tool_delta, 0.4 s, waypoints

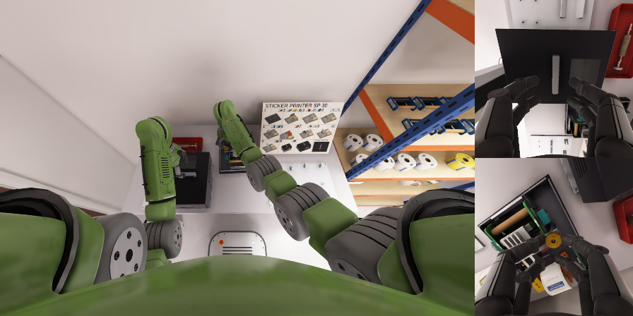R -51 714 484, 0 100 0, -90 0 43, 19, tips 19 -18 146, 18 17 147, -18 7 146, -18 -5 146. L -251 625 308, 0 100 0, 0 0 100, 46, tips 18 31 147, 18 -31 147, -18 -31 146, -18 31 147. Base. Head 0 60. Camera 827, 0 87 50, 100 0 0

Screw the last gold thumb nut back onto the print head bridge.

R500496500500500524486t500508497i500488495m500489495r500510495 L500500500500500500501t500499500i500500499m500500500r500500500 B500500500
